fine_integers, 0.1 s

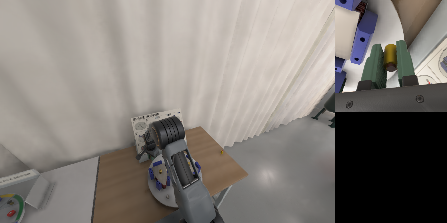R 528 42 939, 0 1 -100, 83 56 0, 17. Base. Camera 23 132 1643, 78 -33 -54, -39 -92 0
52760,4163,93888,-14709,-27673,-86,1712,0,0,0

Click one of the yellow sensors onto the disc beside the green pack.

52916,-901,94183,-16123,-26952,46,860,-12,0,0
